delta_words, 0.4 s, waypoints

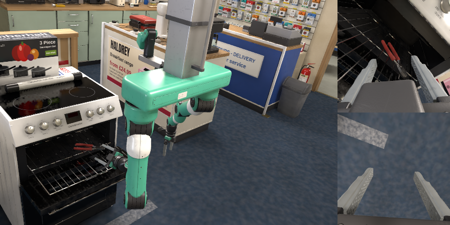R 146 1154 1668, 0 100 2, 51 -1 86, 80. L -240 934 1271, -74 18 65, 35 -72 60, 68. Base. Camera 1623, 6 45 89, 99 -13 0

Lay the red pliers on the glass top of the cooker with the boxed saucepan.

R right 0 tipaway 0 L left 20 down 9 away 99 tipnear 23 ccw 14 tipright 8 open 6 B500500500
